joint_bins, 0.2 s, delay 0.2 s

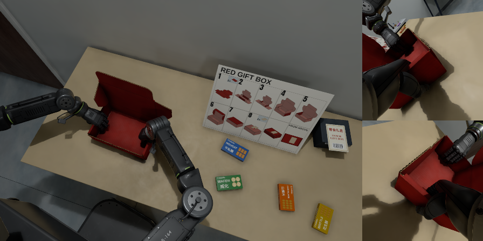R joints 73 22 -87 80 89 -68 -42, 509 -23 23, 4 -28 -96, -13 95 -28, 10, tips 13 30 103, 16 52 104, 4 52 105, -10 51 102, -23 50 91. L joints 52 60 -67 98 101 -58 -57, 465 219 13, 0 0 -100, -13 99 0, 4, tips 14 -32 103, 19 -48 103, 4 -49 103, -11 -49 102, -23 -50 92. Torso joints 662. Base. Camera 286 -288 1027, 34 19 -92, 48 -88 0

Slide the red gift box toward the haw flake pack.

127 140 141 140 138 133 133 128 128 116 129 129 138 129 128 136 129 128 137 128 128 137 129 128 128 128 129 128 128 128 0 128 128 128 128 128 128 128 128 128 128 128 128 128 128 128 128 128 128 128
